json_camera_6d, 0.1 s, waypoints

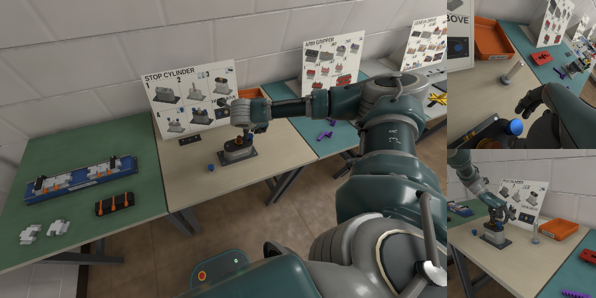R 114 -64 707, 0 57 82, 68 -60 42, 34, tips 15 22 125, 23 72 126, 6 71 125, -10 40 66, -22 39 60. Base. Head -20 55. Camera 672, 0 -57 -82
{"arm": {"position": [0.114, -0.064, 0.707], "rotation": [-0.734, -0.558, 0.387, 0.679, -0.603, 0.419], "gripper": 0.034, "thumb": [0.015, 0.022, 0.125], "index": [0.023, 0.072, 0.126], "middle": [0.006, 0.071, 0.125], "ring": [-0.010, 0.040, 0.066], "little": [-0.022, 0.039, 0.060]}, "base": [0.000, 0.000, 0.000], "head": [-0.350, 0.958]}

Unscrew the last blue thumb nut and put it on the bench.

{"arm": {"position": [0.114, -0.064, 0.707], "rotation": [-0.498, -0.706, 0.504, 0.867, -0.409, 0.285], "gripper": 0.035, "thumb": [0.015, 0.022, 0.125], "index": [0.023, 0.072, 0.126], "middle": [0.006, 0.071, 0.125], "ring": [-0.010, 0.040, 0.066], "little": [-0.021, 0.039, 0.060]}, "base": [0.000, 0.001, 0.000], "head": [-0.350, 0.958]}
